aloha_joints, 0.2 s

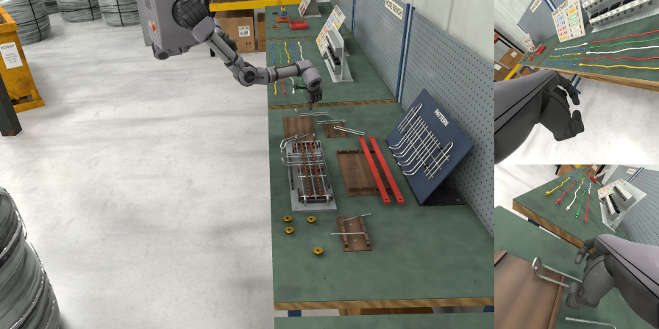R joints 30 1 59 33 -69 -62, 597 -190 56, 1 1 -100, 58 82 1, 22, tips 15 21 109, 23 72 110, 5 43 74, -11 40 66, -27 38 59. L joints -11 34 119 8 -77 46, 420 439 192, 0 0 -100, -86 -50 0, 2, tips 15 -34 108, 22 -59 109, 5 -43 74, -11 -40 66, -27 -38 60. Torso joints 637. Base. Camera -425 -1900 955, 30 80 -52, 92 -40 -7
[-0.197, 0.590, 2.085, 0.133, -1.350, 0.808, 0.02, 0.015, -0.034, 0.108, 0.022, -0.059, 0.109, 0.005, -0.043, 0.074, -0.011, -0.040, 0.066, -0.027, -0.038, 0.060, 0.530, 0.018, 1.027, 0.582, -1.201, -1.078, 0.23, 0.015, 0.021, 0.109, 0.023, 0.072, 0.110, 0.005, 0.043, 0.074, -0.011, 0.040, 0.066, -0.027, 0.038, 0.059, 0.637, 0.000, 0.000, 0.000]

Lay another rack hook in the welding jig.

[-0.196, 0.589, 2.084, 0.133, -1.351, 0.808, 0.02, 0.015, -0.034, 0.108, 0.022, -0.059, 0.109, 0.005, -0.043, 0.074, -0.011, -0.041, 0.065, -0.027, -0.038, 0.060, 0.551, 0.015, 0.922, 0.586, -1.133, -1.124, 0.23, 0.015, 0.021, 0.109, 0.023, 0.072, 0.110, 0.005, 0.043, 0.074, -0.012, 0.040, 0.065, -0.027, 0.038, 0.059, 0.637, 0.000, 0.000, 0.000]
